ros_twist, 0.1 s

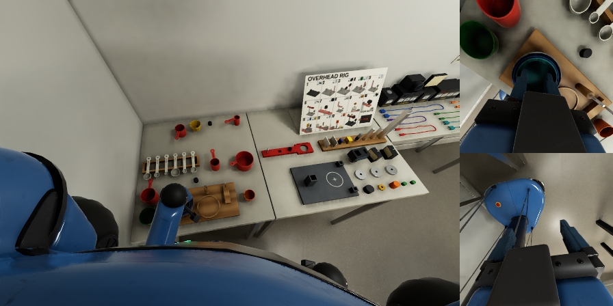R 123 -215 54, 0 0 -100, 0 -100 0, 94. L 276 258 65, 15 21 -97, 78 -63 -1, 36. Base. Head 12 58. Camera 98 14 808, 52 11 -85, 21 -98 0

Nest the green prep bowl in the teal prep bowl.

right_twist: {linear: {x: 0.000, y: 0.000, z: 0.000}, angular: {x: 0.00, y: 0.00, z: 0.00}}
right_gripper: {position: 0.094}
left_twist: {linear: {x: 0.017, y: 0.014, z: 0.098}, angular: {x: 0.00, y: 0.00, z: 0.17}}
left_gripper: {position: 0.036}
cmd_vel: {linear: {x: 0.000, y: 0.000}, angular: {z: 0.00}}
head: {pan: 0.00, tilt: 0.00}
